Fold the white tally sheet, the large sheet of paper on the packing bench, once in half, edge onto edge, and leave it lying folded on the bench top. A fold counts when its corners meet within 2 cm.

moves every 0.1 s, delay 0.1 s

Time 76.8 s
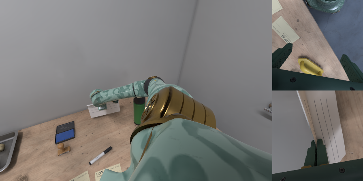C536 R442638404484575564518566427002e519573359 L424621259500600500469500405110e405538195

R498505511514500503500
R498510510515500503500
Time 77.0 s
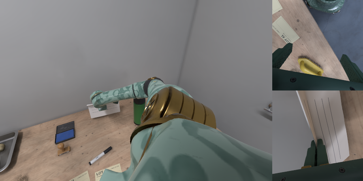C536 R442638406483570569516572432002e519574358 L424621259500600500469500405110e405538195

R499514506513500503500
R501518497509500502500
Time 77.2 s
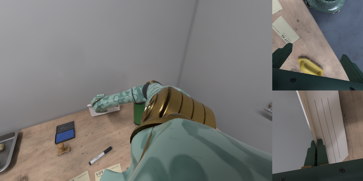C536 R441641408482562577514579440002e518577357 L424621259500600500469500405110e405538195

R503522488
R505526480
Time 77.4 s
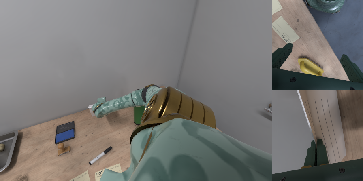C536 R441645407481557580513582444002e517581355 L424621259500600500469500405110e405538195

R506526475e500511492
R508525472
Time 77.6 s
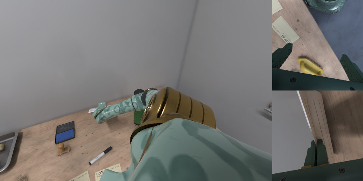C536 R443651402481557580513582444002e517584353 L424621259500600500469500405110e405538195

R507524470
R507521471
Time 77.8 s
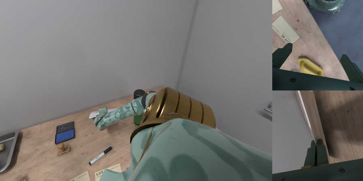C536 R444657396481557580513582444002e517587351 L424622259500600500469500405110e405539195

R506516474
R505511479
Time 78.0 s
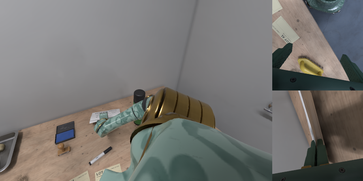C536 R446661390481557580513582444002e518590349 L424622259500600500469500405110e405539195

R504507485
R502504492
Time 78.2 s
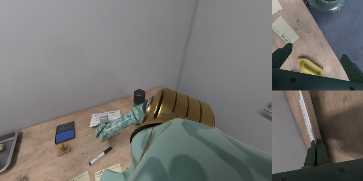C536 R447663386481557580513582444002e518592347 L424622259500600500469500405110e405539195

hold
hold
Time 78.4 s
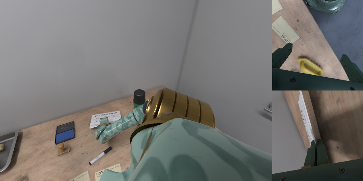C536 R447664384481557580513582444002e518593346 L424622259500600500469500405110e405539195

hold
R501499500
R501499500500499501510
R501500498
